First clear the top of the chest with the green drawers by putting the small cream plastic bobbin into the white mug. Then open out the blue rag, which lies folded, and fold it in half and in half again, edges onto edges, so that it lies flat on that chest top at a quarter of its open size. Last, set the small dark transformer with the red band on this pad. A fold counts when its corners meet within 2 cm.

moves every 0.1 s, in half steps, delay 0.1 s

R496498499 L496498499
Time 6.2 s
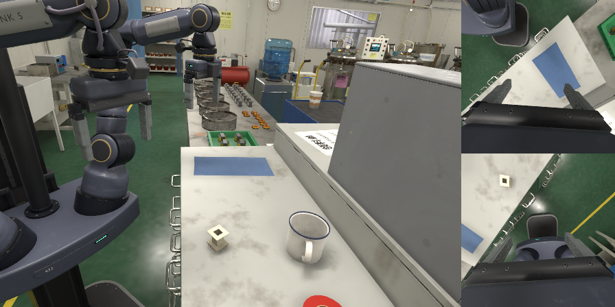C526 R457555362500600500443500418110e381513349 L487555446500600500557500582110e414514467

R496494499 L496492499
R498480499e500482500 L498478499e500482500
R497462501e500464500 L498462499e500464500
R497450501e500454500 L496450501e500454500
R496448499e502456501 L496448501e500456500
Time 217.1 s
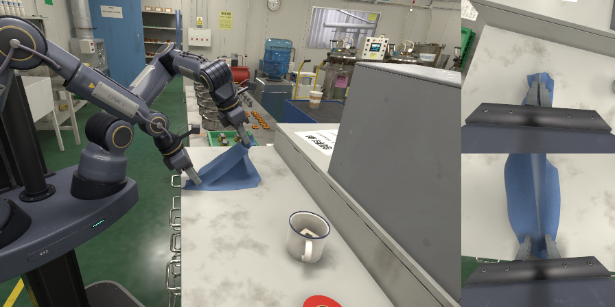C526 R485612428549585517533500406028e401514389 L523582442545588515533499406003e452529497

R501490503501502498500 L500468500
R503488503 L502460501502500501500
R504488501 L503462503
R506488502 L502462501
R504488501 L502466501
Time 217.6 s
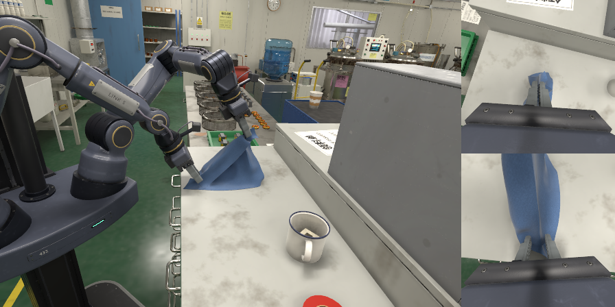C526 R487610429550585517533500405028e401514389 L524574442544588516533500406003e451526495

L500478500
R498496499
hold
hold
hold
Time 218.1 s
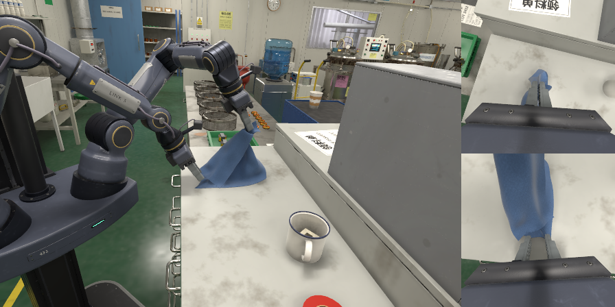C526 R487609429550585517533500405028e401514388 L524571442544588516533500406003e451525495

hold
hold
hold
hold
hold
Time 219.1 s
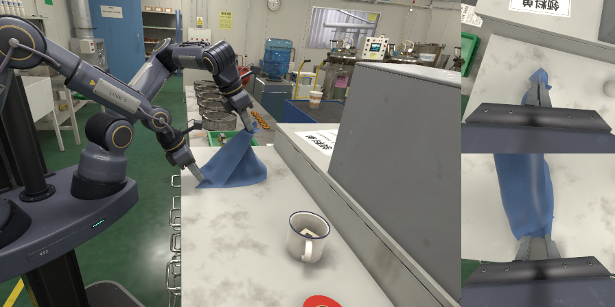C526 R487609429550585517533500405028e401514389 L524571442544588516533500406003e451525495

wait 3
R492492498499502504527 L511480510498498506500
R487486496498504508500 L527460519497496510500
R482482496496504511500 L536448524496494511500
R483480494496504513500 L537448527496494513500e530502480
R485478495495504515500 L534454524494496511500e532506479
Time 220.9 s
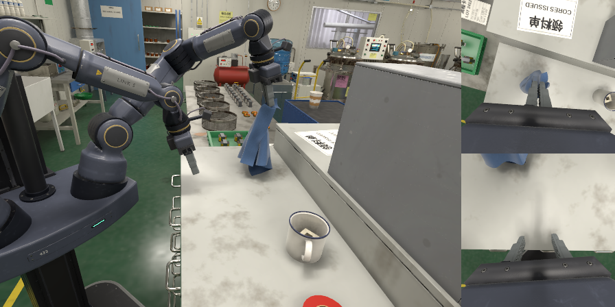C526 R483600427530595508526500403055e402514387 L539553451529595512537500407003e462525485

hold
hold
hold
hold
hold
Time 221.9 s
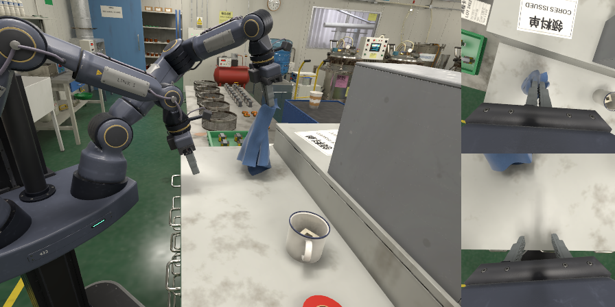C526 R483600427530595508526500403055e402514387 L539554451529595512537500407003e462525485

hold
hold
hold
hold
hold
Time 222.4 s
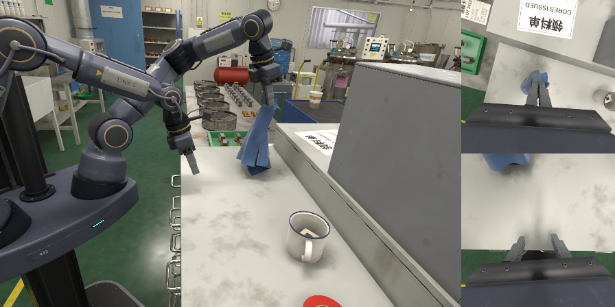C526 R483600427530595508526500403055e402514387 L539554451529595512537500407003e462525485

hold
hold
hold
hold
hold
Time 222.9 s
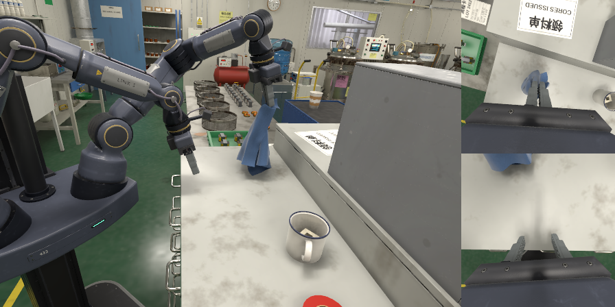C526 R483600427530595508526500403055e402514387 L539554451529595512537500407003e462525485

hold
hold
hold
hold
R506488502505498485505 L497484497501502498500
R513478506509496467500 L496470492501502496500
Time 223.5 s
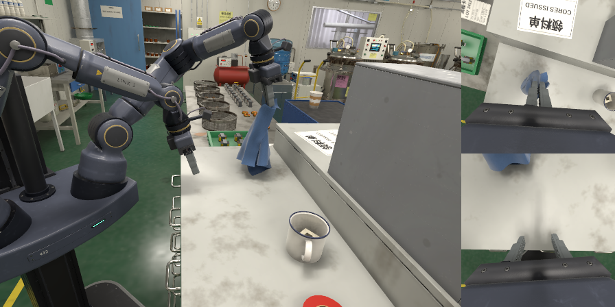C526 R484600428533594509526500404055e401513386 L540553451529595512537500407003e461525485

R516472508512496458500 L493460489502502494500e490478484
R518472508512496456500 L492460491502504494500e483472480
R525472508514496456500 L494460492502504494500
R529470509514494456500 L495462490502502492500
R533472509512494456500 L494464487
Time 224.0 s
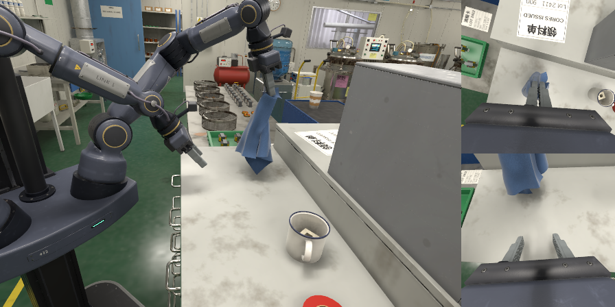C526 R491593430565573522531501405060e392509388 L539543449534593512535500406003e459519481

R532472511512496456500 L493466489502500494500
R529474509513496460500 L494470492502500494500
R525476508511496466500 L494474494502500494500
R514486502507498479500 L496484494
hold
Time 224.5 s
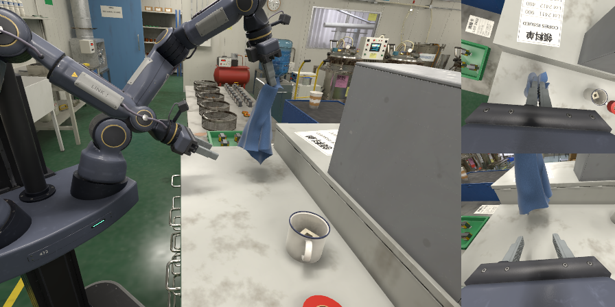C526 R498588432583547530534500406060e388512399 L538536447538592514535500406003e458517478

L496498499
R498498499
hold
hold
hold
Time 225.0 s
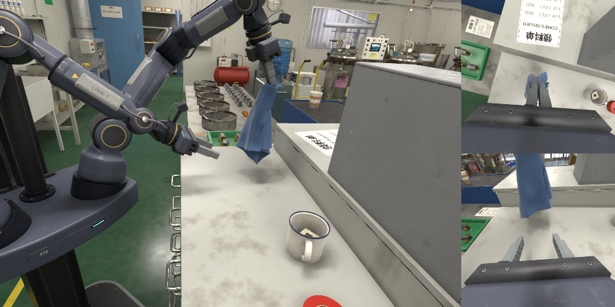C526 R498587432583546530534500406060e388513399 L538536447538592514535500406003e458517478

hold
hold
hold
hold
hold
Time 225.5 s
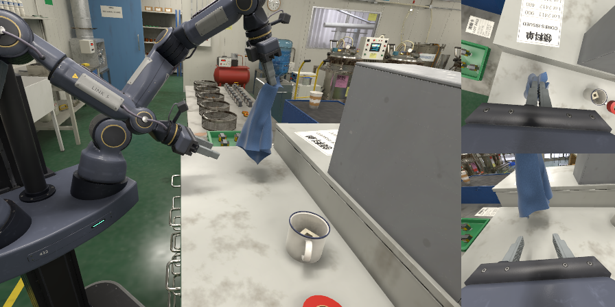C526 R498587432583547530534500406060e388513399 L538536447538592514535500406003e458517478

hold
hold
hold
hold
hold
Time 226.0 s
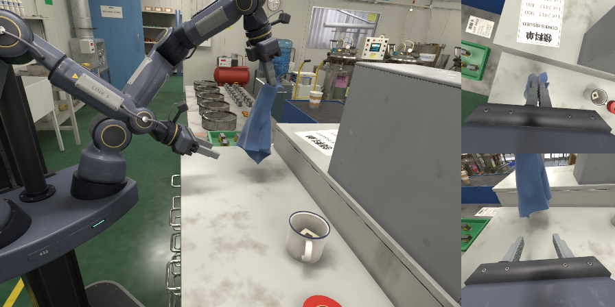C526 R498587432583547530534500406060e388513399 L538536447538592514535500406003e458517478

hold
hold
hold
hold
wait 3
R512490489501482498508
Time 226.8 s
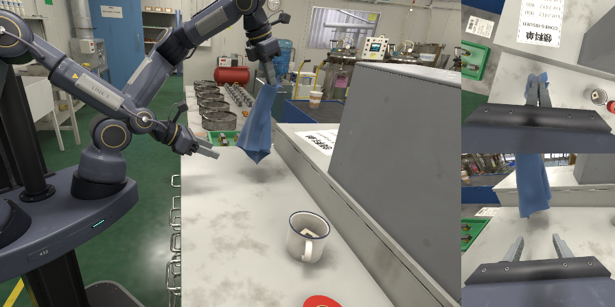C526 R498587432583547530534500406060e388513399 L538536447538592514535500406003e458517478

R525480481503464499500
R532472473503462497500
R524472478504466495500
R516478489503468497500
R516482489503470497500
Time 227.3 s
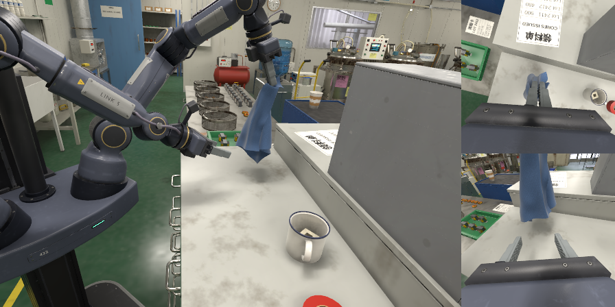C526 R505583428572544554560501420068e408512361 L538536447538592514534500406003e457517478

R519482487503474497500
R518484491503478497500
R516480490503480497500
R516480490503480497500
R522476490503476497500
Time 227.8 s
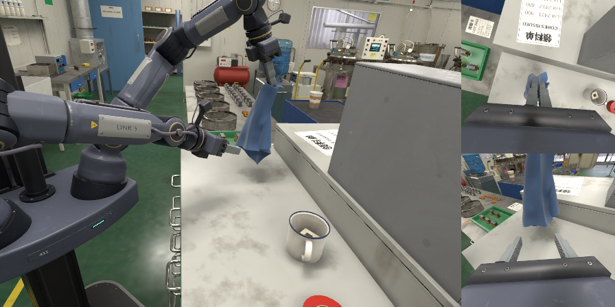C526 R510579425560542568575500433068e424538327 L538536447538592514534500406003e457517478

R530474497503466497500
R539472498504460495500
R537474502504462495500
R526480504504468495500
R509490505503482497500
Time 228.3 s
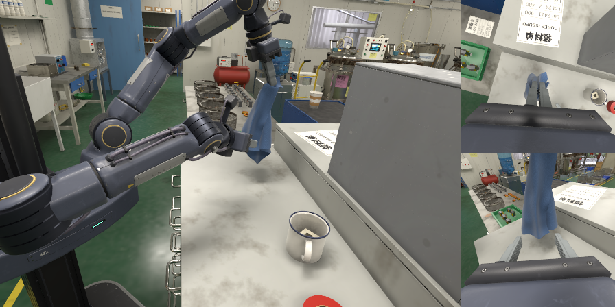C526 R520573425538538584591500459068e436568329 L538536447538592514534500406003e457517478

hold
R496496499
hold
hold
hold
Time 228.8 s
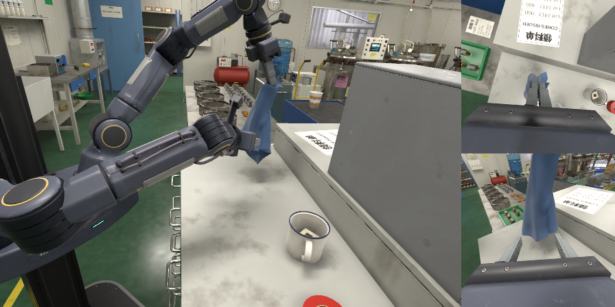C526 R520573425536538585592500461068e437569330 L538536447538592514535500406003e457517478

hold
R496498501
hold
hold
hold
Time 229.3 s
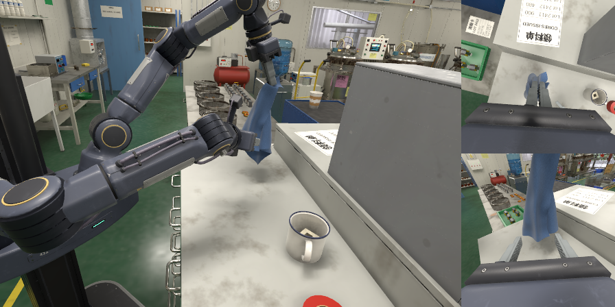C526 R520573425536538585592500461068e437569330 L538536447538592514535500406003e457517478

hold
R503504511
R509510524
R510514533
R511516531
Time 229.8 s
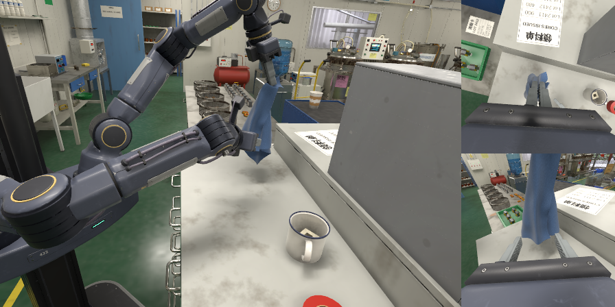C526 R522575429536538585592500461068e438569334 L538536447538592514535500406003e457517478

R511514531
R511514531
R509512530500502500500
R508512528
R505506516
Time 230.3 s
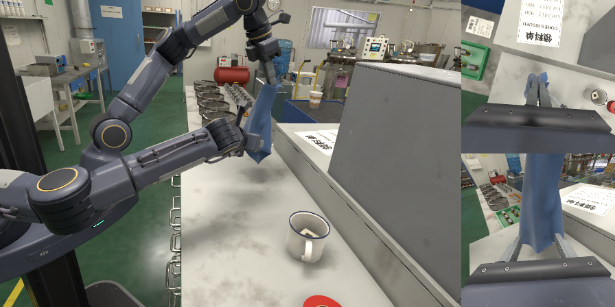C526 R525579437536538585592500461068e440571343 L538536447538592514535500406003e457517478

hold
hold
hold
R496498499
hold
hold
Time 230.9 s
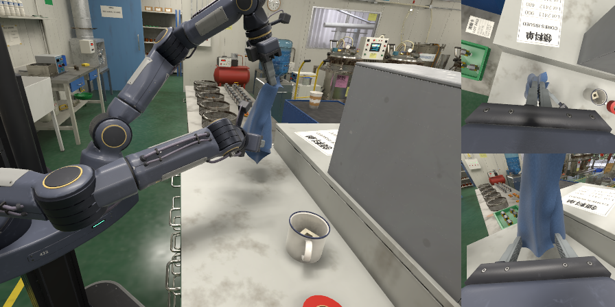C526 R526580438537538585592500461068e441571344 L538536447538592514535500406003e457517478

hold
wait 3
R496498501500500500460
R496498501500500500460
R496498499500500500460
hold
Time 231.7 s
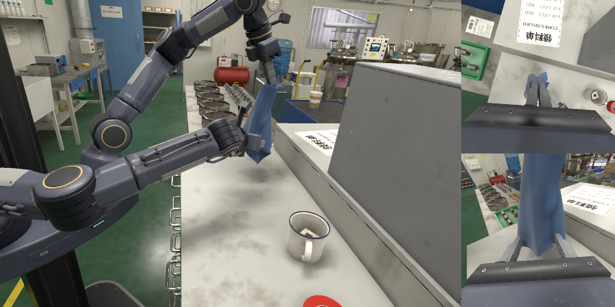C526 R526580438536538585592500461068e441571344 L538536447538592514535500406003e457517478

R496498499500500500460
R496498499500500500490
R496498499500500500467
hold
hold
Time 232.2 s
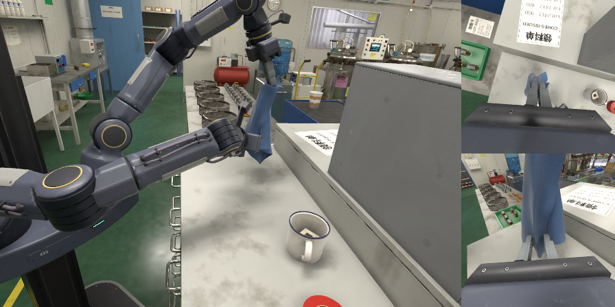C526 R526580438536538585592500461021e441571344 L538536447538592514535500406003e457517478

hold
hold
hold
hold
hold
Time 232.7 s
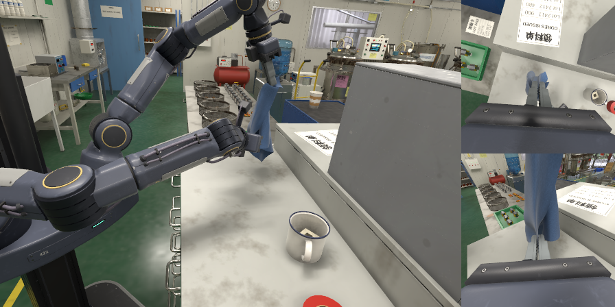C526 R526580438536538585592500461003e441571344 L538536447538592514535500406003e457517478

hold
hold
hold
hold
hold
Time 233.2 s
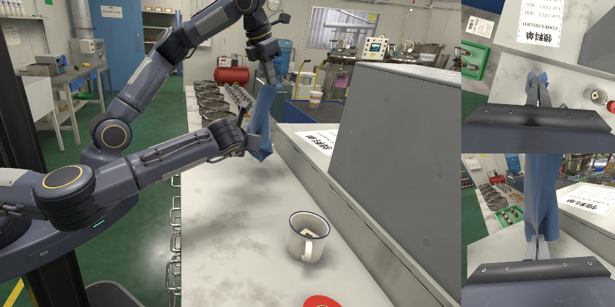C526 R526580438536538585592500461003e441571344 L538536447538592514535500406003e457517478

hold
hold
hold
hold
hold
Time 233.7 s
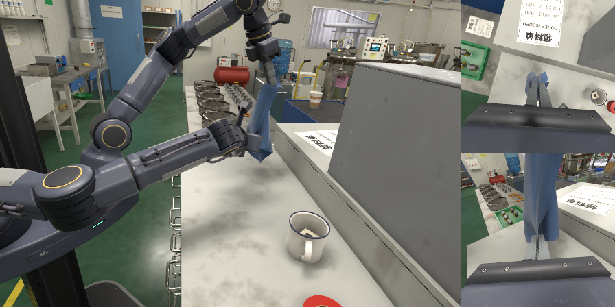C526 R526580438536538585592500461003e441571344 L538536447538592514535500406003e457517478

hold
hold
hold
hold
hold
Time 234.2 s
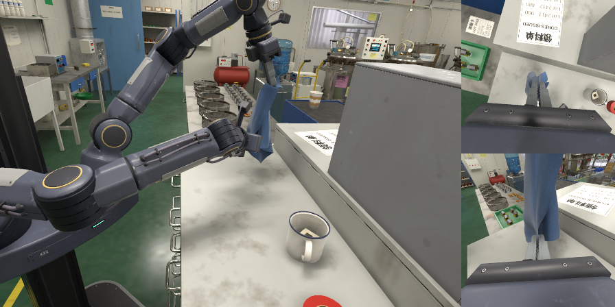C526 R526580438536538585592500461003e441571344 L538536447538592514535500406003e457517478

hold
hold
hold
hold
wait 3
R482488484493508508500 L499500496499500502500
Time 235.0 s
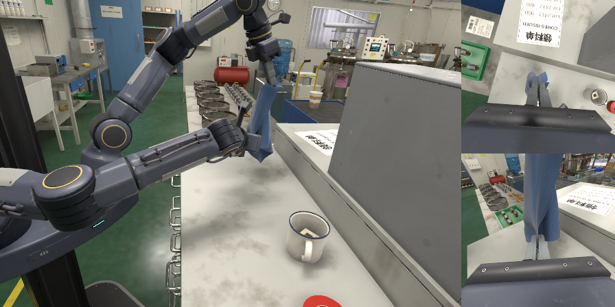C526 R526580438536538585592500461003e441571344 L538536447538592514535500406003e457517478

R467480466484518516500e481446456 L501504490499500504500
R457474450479522520500e472422451 L503508484498500506500
R453474451477524524500e469412467 L504510482498500508500
R454468453477526526500 L504512482498500508500e523506482
R453464457475528525500 L502512480498500508500e518502478
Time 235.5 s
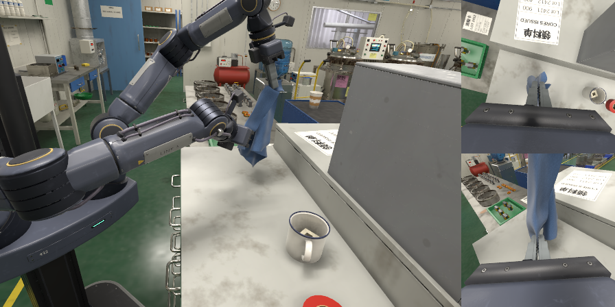C526 R517575428542556571583507445003e434551334 L540539444533594512534500406003e462519475

R454458460475528525500 L500512475498500508500e516500476
R456456460475528525500 L501514473497500510500e519502475
R457454463476528528500 L501512473497500510500e522506478
R456452467476528528500 L501514473497500510500e522506478
R459452470474528527500 L501514471495500509500e521504473
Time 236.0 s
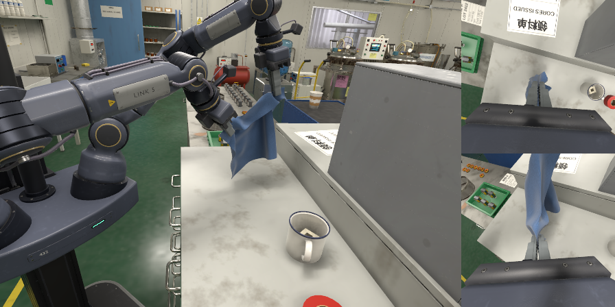C526 R507564418541579545564510424003e425532340 L541542437525596510535501406003e467519469

R463452473475528525500 L502514469495500509500
R464452476475528525500 L502516469496500511500
R465452478475526525500 L502516469496500511500
R468456483477524524500 L501512471497500510500e519508473
R471464486480522521500 L500510475498500508500e513502475
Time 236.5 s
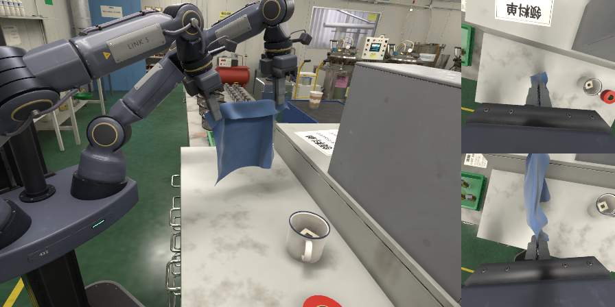C526 R498552411529594517542504409003e422525360 L542547429516599506535500406003e473522463

R480480491 Le507502485
R489492496496504505500 L497502495
hold
R496500501500500500500
L497498501
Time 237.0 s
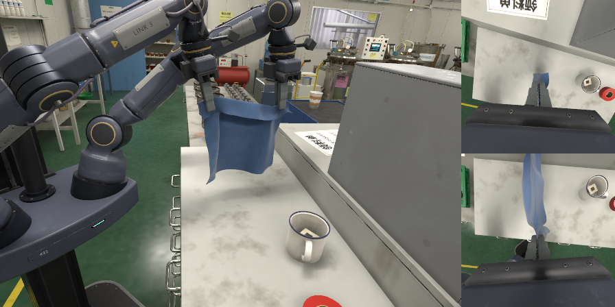C526 R495548409522597509535500406003e422526367 L543548427513599505535500406003e474522461

hold
hold
hold
hold
hold
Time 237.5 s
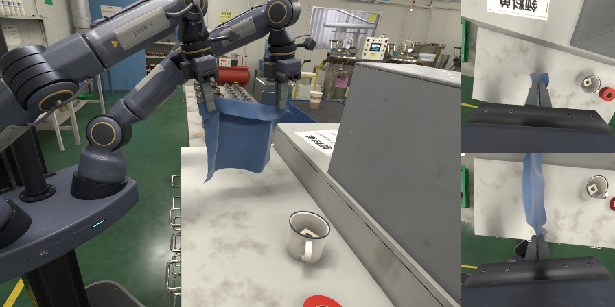C526 R495548410523597509535500406003e422526367 L543548427513599505535500406003e474522461

hold
hold
R496498499
hold
hold
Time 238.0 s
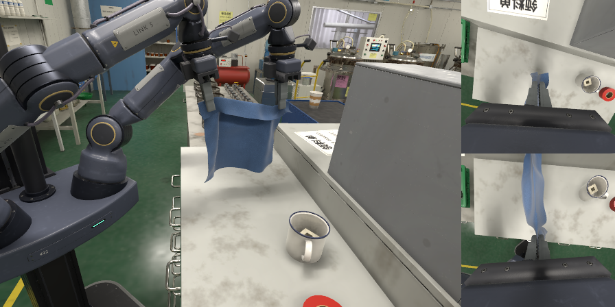C526 R496548410523597509535500406003e423526367 L543548427513599505535500406003e474522461

hold
hold
hold
hold
hold
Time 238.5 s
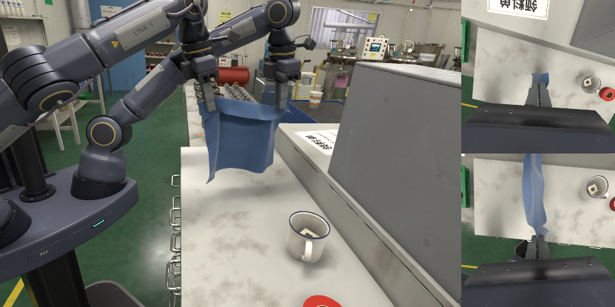C526 R496548410523597509535500406003e423526367 L543548427513599505535500406003e474522461

hold
hold
hold
hold
hold
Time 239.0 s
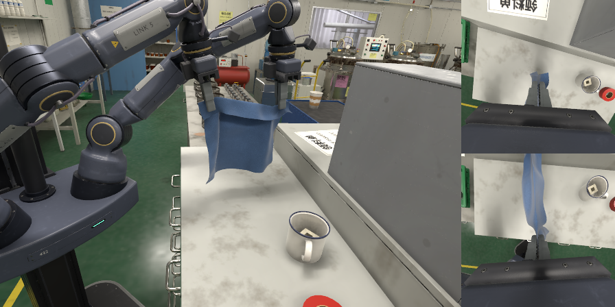C526 R496548410523597509535500406003e423526367 L543548427513599505535500406003e474522461

hold
hold
hold
R489510490498500506500 L492504491503500490500
R482524479494500511500 L489510484506500481500
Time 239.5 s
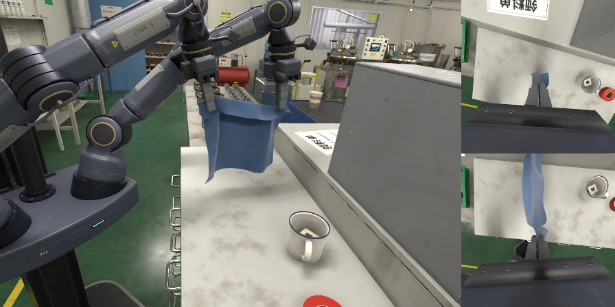C526 R496548410523597509535500406003e423526367 L543548427513599505535500406003e474522461

R477534474493500515500 L484514478508500475500
R478534472494502517500 L485516476507502477500
R481532475494502517500 L486514479507502479500
R483524480496500513500 L489512482504500482500
R487514489 L491506489502500488500
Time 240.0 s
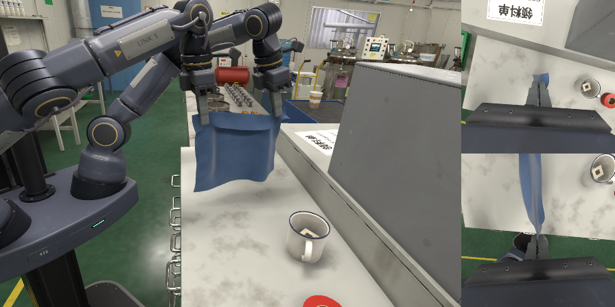C526 R491557403509600503534500406003e425528362 L540553421532594512534500406003e464516466

hold
hold
hold
hold
hold
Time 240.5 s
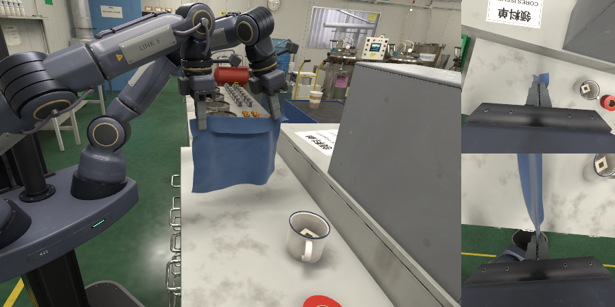C526 R491558403507600503535500406003e425528361 L539553420535593512534500406003e463515466

hold
hold
hold
hold
hold
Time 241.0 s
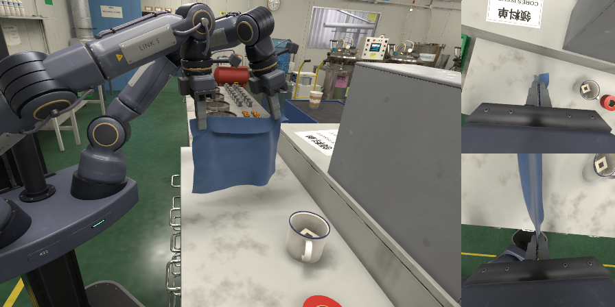C526 R491558402507600503535500406003e425528361 L539553420535593512534500406003e463515466

hold
hold
hold
hold
hold
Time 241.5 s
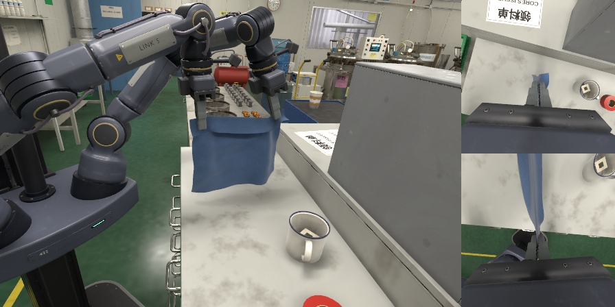C526 R491558402507600503535500406003e425528361 L539553420535593512534500406003e463515466

hold
hold
hold
hold
hold
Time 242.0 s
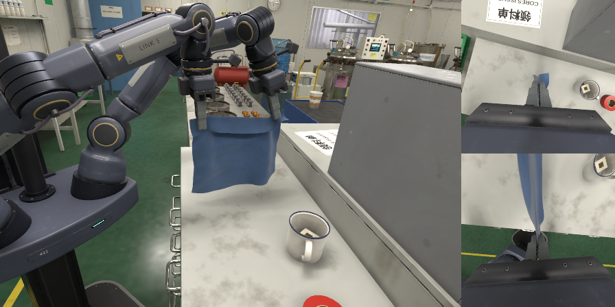C526 R491558403507600503535500406003e425528361 L539553420535593512534500406003e463515466

hold
hold
R499500489 L501500492491506495500
R502502482 L504502482482514492500
R504502476498502499500 L506502477474518489500
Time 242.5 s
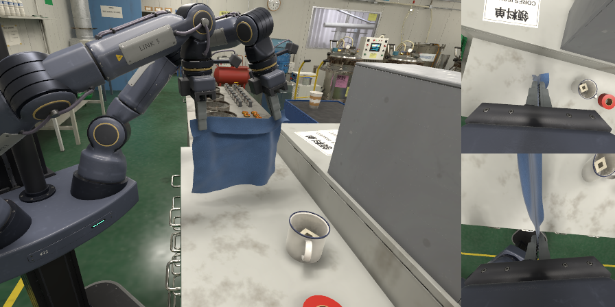C526 R491558401507600503535500406003e425528360 L540554419538592505530493405003e461515469

R504502474 L506502475472520489500
R505504472 L506502475472520489500e484506535
R505504472499500502500 L506502475472520489500
R505502478 L506500477476518490500
R503502484 L504498482480514491500
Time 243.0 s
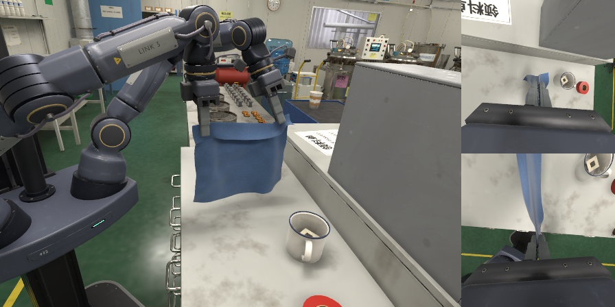C526 R494559394506600502534500406003e426529358 L542555412545586477512468406003e457515477

R499500489 L502498488487510494500
L497498495495504496500
L496498499
hold
hold
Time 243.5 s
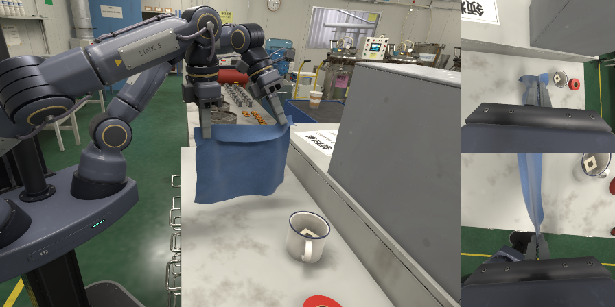C526 R494560393506600502534499406003e426529357 L543555411546583470507463407003e456516479

hold
R494500498
hold
hold
hold
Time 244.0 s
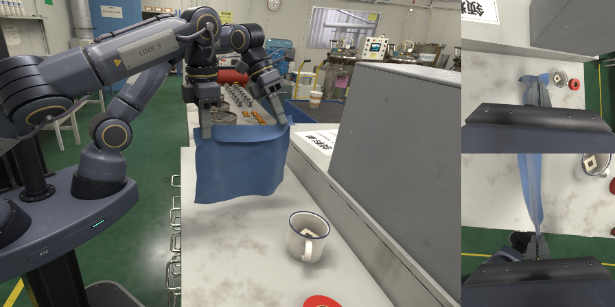C526 R494560393506600502534500406003e425529357 L543555411546583470507463407003e456516479

hold
hold
hold
hold
hold
